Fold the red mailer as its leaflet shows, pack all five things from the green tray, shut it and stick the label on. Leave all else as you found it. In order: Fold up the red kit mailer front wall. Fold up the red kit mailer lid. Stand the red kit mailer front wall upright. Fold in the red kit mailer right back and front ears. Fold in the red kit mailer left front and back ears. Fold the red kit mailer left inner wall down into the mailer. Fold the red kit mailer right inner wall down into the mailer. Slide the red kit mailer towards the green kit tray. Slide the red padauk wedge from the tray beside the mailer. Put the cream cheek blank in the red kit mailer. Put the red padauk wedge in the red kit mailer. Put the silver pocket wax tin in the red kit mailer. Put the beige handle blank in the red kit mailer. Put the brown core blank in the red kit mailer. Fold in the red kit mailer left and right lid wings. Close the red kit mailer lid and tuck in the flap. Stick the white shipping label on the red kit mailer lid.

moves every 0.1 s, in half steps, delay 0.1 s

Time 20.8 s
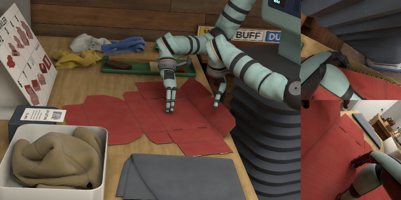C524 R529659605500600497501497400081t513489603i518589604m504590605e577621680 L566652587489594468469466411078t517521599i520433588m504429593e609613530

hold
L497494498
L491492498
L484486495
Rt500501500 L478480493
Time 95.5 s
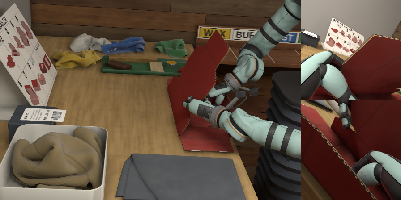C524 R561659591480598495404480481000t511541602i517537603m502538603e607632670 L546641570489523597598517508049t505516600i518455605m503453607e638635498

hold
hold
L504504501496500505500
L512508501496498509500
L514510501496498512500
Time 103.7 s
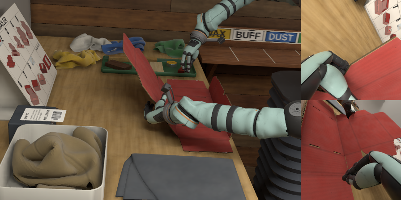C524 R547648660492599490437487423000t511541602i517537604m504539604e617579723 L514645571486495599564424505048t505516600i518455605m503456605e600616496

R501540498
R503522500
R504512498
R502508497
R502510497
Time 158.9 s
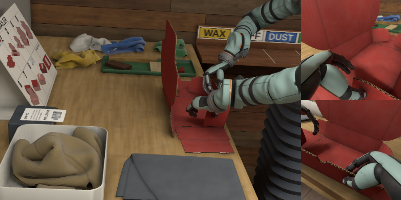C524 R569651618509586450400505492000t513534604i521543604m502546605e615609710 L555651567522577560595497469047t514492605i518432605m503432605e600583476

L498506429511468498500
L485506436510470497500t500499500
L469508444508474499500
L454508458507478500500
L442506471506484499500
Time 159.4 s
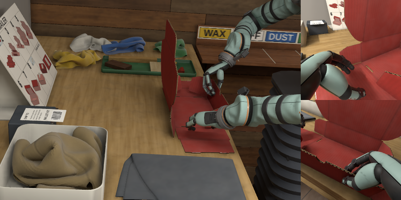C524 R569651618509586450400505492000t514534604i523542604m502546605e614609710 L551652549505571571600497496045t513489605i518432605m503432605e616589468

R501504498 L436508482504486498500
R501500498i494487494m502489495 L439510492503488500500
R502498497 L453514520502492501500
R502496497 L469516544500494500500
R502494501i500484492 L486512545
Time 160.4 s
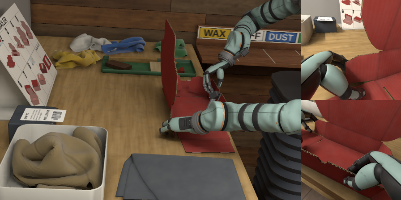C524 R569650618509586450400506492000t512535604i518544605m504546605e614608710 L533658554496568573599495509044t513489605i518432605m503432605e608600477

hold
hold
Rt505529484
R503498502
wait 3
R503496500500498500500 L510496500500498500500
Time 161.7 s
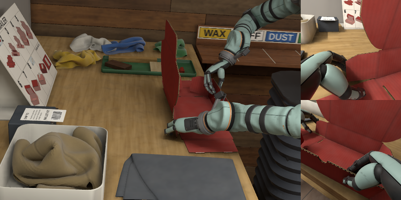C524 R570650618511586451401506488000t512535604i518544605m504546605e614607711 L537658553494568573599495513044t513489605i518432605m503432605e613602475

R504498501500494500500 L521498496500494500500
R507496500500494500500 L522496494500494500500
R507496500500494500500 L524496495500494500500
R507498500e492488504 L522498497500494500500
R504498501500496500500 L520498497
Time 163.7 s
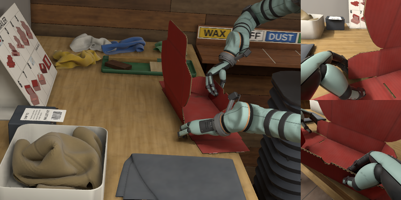C524 R571651618514586451402505480000t513535604i518544605m504546605e613604712 L545658551487568573598495521044t513489605i518432605m503432605e624609474

L516496505
L523496502
L526496502502502501500
L525494504
L525494504502504501500i499501501
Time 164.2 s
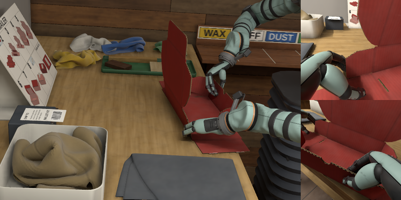C524 R571651618514586451402505480000t513535604i518544605m504546605e613604712 L549658553488567573598496521045t513489605i518431605m503432605e628610474

L525494506504504501500i499502501
L524496511504504501500
L523496512504504501500
L522496514503504500500i500503500
L521496516503504500500
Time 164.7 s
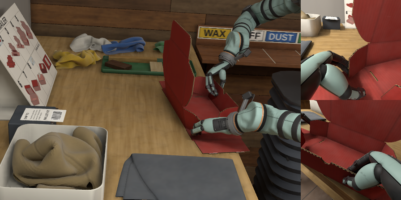C524 R571651618514586451402505480000t513535604i518544605m504546605e613604712 L556657555489565575598496517045t513489605i517431606m503432605e632611473

L518496519504504501500
L517494520504504501500
L514494521503504500500i501503499
L512496524502504501500
L509496524502506501500
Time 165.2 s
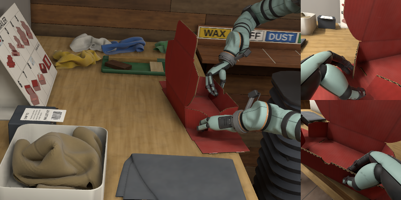C524 R571651618514586451402505480000t513535604i518544605m504546605e613604712 L560656559492563577599496514044t513489605i517432606m503432605e634613474

L506498525500506500500e484500505
L502498524500506500500i500501500
L499498524500506500500
Rt507529484 L498498526500508500500
L496496525500508500500i500499500
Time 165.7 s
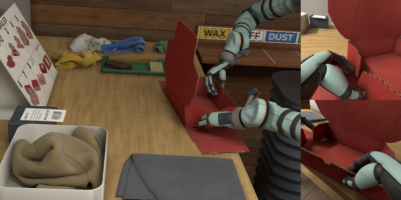C524 R571651618514586451402505480000t513535604i518544605m504546605e613604712 L562656566495562578599496509043t513489605i518434605m503432605e630614476

L494496525500506500500
L490498523500506500500
L489498522500506500500
L486498519500506500500
L489498514i500499501
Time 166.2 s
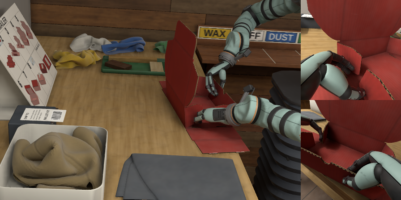C524 R571651618514586451402505480000t513535604i518544605m504545605e613604712 L560656573501562578600496502044t513489605i518433605m503432605e624615479

L493498510500502500500
L496498505i500499501
Li500499500
hold
hold
L507496488498500503500
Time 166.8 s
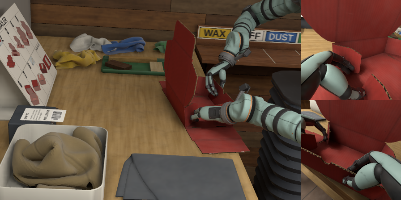C524 R571651618514586451402505480000t513535604i518544605m504546605e613604712 L558656575502562578600496500044t513489605i518433606m503432605e621615480

L515492474496502505500
L521488458497502508500i500498499
L526488449494502511500
R503506500501500498500 L530488450492504517500i500499500
L532486454492506521500i500501500
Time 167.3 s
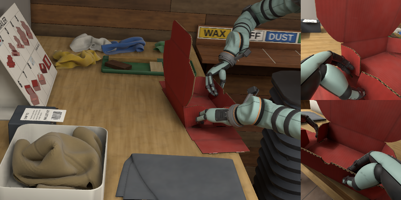C524 R571651618514586451402505480000t513535604i518544605m504546605e613604712 L562655566500565576600502499045t513489605i518432605m503432605e627610474

L529486462488506526500
L526486469484506531500i500501500
L524486471486506532500
L524488471486508532500
L524488471486508532500
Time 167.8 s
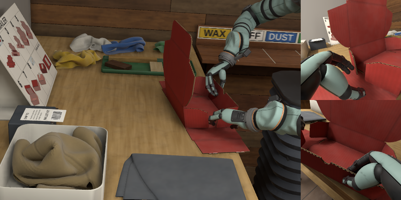C524 R571651618515586451402505480000t513535604i518544605m504546605e613604712 L568652556488571569597523493044t513489605i518432605m503432605e643607469

L524488471486506532500
R504506501 L525488474486506532500
L526490475485506534500
R504506501 L531496476486506532500
R506508499 L532502477486508532500
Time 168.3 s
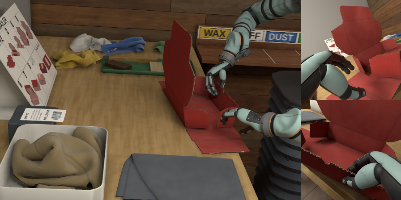C524 R571651618515586451402505480000t513535604i518544605m504546605e613604712 L575649547468574559583552480044t513489605i518432605m503432605e660607470

R506508499 L533504480486508532500
L533502480486506532500
R506508499 L531502478486506532500
L528506479486506532500e560520547
L524518481487506528500
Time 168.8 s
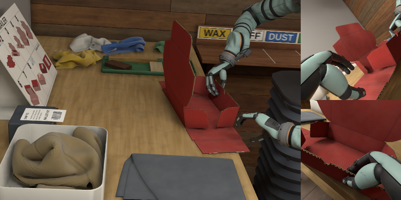C524 R572651618514586451402505480000t513535604i518544605m505546605e614604713 L582650541452570553565569468044t513489605i518432605m503432605e679611479

L521532486490504523500
L508546493495502514500
L495552504
L477538518
L464518528
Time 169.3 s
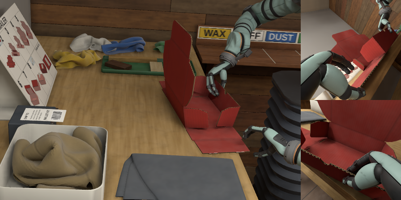C524 R572651618514586451402505480000t513535604i518544605m505546605e614604713 L585660537440563549548578459044t513489605i518432605m503432605e685619490

L467504528
L477498520
L490496510
hold
hold
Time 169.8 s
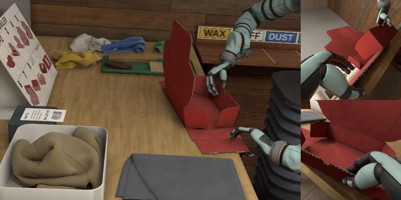C524 R572651618514586451402505480000t513535604i518544604m505546605e614604713 L578662543440563549548577459044t513489605i518432605m503432605e678624491

L500498500
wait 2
R503508500
L500496500
R503510500 L500490500
L502482501
L502474501
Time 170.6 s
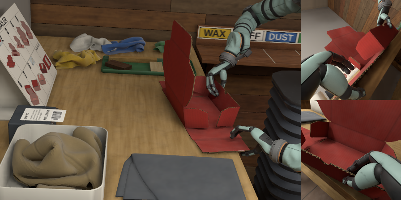C524 R572651618514586451402505480000t513535604i518544604m505546605e614604713 L578662543440564549548577459044t513489605i518432605m503432605e678623490

L500470500
L497470500500504500500
L498470503498506499500
L499468504495508496500
L498468506495510494500
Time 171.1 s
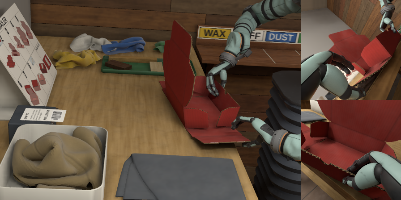C524 R572651618514586451402505480000t513535604i518544604m505546605e614604713 L578654544442565550548576456044t513489605i518432605m503432605e677619485

L495470506493510492500
L494470508493510492500
L493470510493512492500
L492470511492512494500t499499499
L490470513492510494500
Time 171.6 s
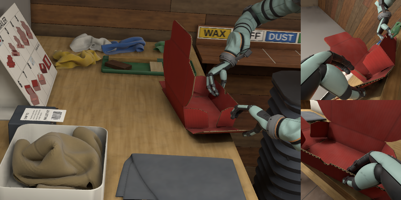C524 R572652618514586451402505480000t513534604i518544604m505546605e614604713 L577646546452572551548570447045t513490605i518432605m503432605e666609473

L492470514493510492500
L491472516490512493500t499498500
L490474517490512493500
L490474520492510494500
L491474518492510494500
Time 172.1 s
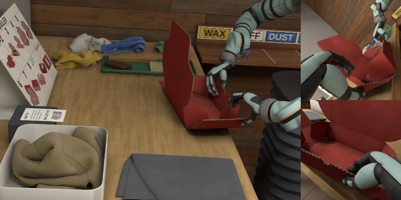C524 R572652618514586451402505480000t513534604i518544604m505546605e614604713 L575640549461578549547562437045t512490604i518432605m503432605e649595464

L492480514494508495500
L494488511497504498500t500497500
L498492506498502499500t500497501
Lt500496501
hold
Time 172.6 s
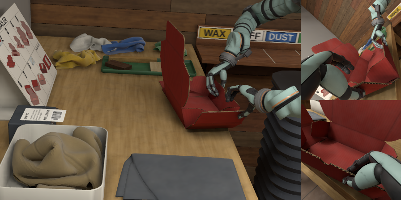C524 R572652618514586451402505480000t513534604i518544604m505546605e614604713 L574636552467582547545558432045t512490604i518432605m503432605e638587461

Rt508529484m499489494 Lt501496500
hold
L498492509498504499500
Rm503491496 L496486515495506496500
L492482517494508495500
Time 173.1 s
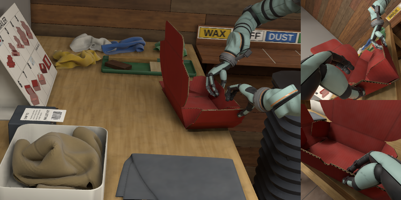C524 R572652618514586451402505480000t513534604i518543604m500547605e614604713 L573636553468582547545557431043t513488605i518432605m503432605e636586461

L490480520491510496500t500499499
R501506498t506528485m501489495 L490480523491510496500
R500506497 L489482524492510494500
R500506497 L489482524492510494500
R500506497 L492482524491510496500t500498500
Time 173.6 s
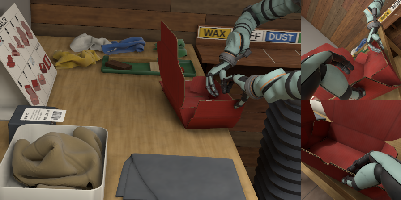C524 R572652618515586451402505480000t514534604i518544604m503546605e614604713 L571632559476587543541549423044t513489604i518432605m503432605e621574463

L494484525491510496500
R500506497 L492486527491510496500
L491486526491510496500
R500506497 L491488526491510496500
R498506499 L492490527490510497500
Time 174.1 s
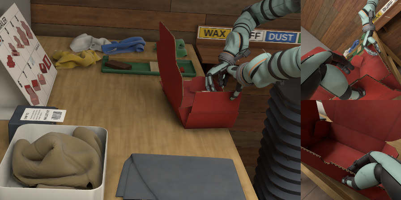C524 R571652618515586451402505480000t514534604i518544604m503546605e613604712 L569629566483591537535540416044t513489604i518432605m503432605e606562470

R498506499 L494492528490510497500
R500506497t505528484 L494492528490508497500
R500506497 L496492529490508497500
L496494529491506496500
L494496528492502497500t499499500
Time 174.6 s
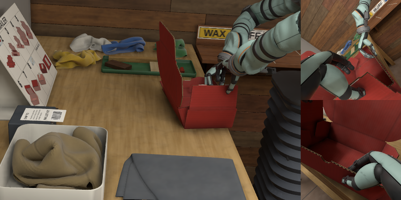C524 R570652618515586451402505480000t515534604i518544604m503545605e613604712 L567627573489595529529531409044t513489604i518432605m503432605e594552480

R501506498 L496496522496500499500t499499501
Rt504528485 L499496514
L500496507498500499500
hold
hold
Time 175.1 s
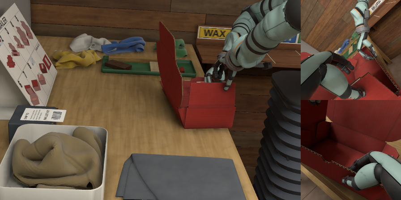C524 R570652618515586451402505480000t514535604i518544604m503545605e613604712 L566627577491596526529527408045t512489605i518432605m503432605e588548487

hold
R500506497 L500502500t500498499
R497506498 L498506499
L498508499
R497506498 L498508499
Rt503528485 L498508499
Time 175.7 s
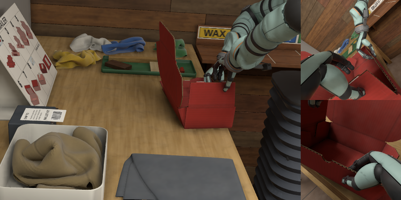C524 R570652618515586451402505480000t514534604i518544604m503545605e612604712 L566628577491596526529527408043t513488604i518432605m503432605e587549487

L500506497
hold
Lt499500500
hold
L500500500
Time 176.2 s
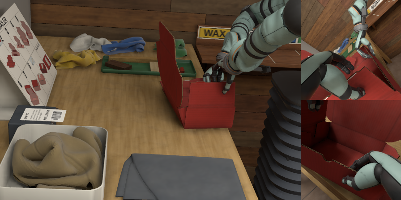C524 R569652618515586451402505480000t514535604i518544605m503545605e612604712 L566630577491596526529527408043t512488604i518432605m503432605e587551486

Lt501494500i500493500m500493500
Lt502486500i500491500m500485500
Lt502487500i500492500
Rt502528485 Li500495500
Li500496500m500497500
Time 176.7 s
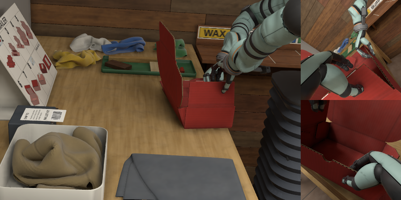C524 R569652618515586451402505480000t514535604i518544605m503545605e612604712 L565630577491596526529527408046t513480605i518424605m503420605e587551486

Li500496500
Li500496500
Li500497500
Li500498500
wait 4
Rt501527485
hold
hold
R503508500 L500498503
R504508501 L500500507502502501500
